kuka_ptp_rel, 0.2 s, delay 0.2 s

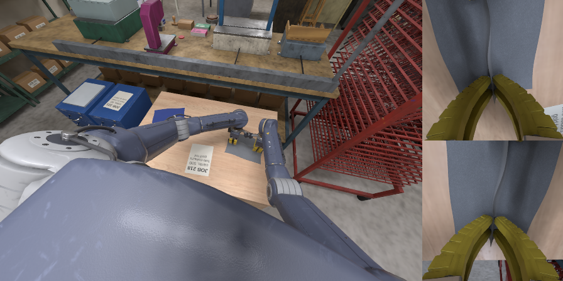R joints 33 -11 -19 51 149 104 73, 622 -21 637, 0 0 -100, 99 11 0, 1. L joints 43 17 -64 64 74 -94 -14, 608 135 637, 0 0 -100, -99 -11 0, 1. Camera 81 32 1470, 47 25 -85, 46 -89 0

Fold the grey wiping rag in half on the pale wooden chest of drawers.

R: PTP_REL {A1 0.02, A2 0.41, A3 -0.64, A4 2.35, A5 -0.81, A6 3.10, A7 -1.12}
R: GRIP(0.9)
L: PTP_REL {A1 0.64, A2 0.63, A3 0.18, A4 1.94, A5 1.39, A6 -2.16, A7 1.66}
L: GRIP(1.0)
